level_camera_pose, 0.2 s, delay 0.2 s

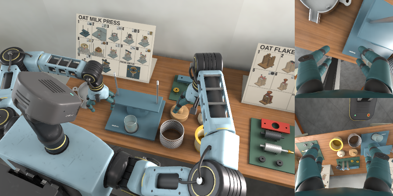R 148 727 488, 0 100 0, -92 0 38, 112, tips 19 -66 131, 19 66 131, -19 66 131, -19 -66 131. L -216 958 683, 2 100 1, 100 -2 9, 67, tips 18 42 131, 19 -41 131, -19 -41 131, -19 41 131. Base. Camera 1083, -1 80 60, 100 2 0
R537682372500600500408500538112t500500500i500500500m500500500r500500500 L446739421502600501600498509067t500500500i500500500m500500500r500500500 B500500500

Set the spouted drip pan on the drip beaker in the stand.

L429747449500600500592500539067m500499500r500501500
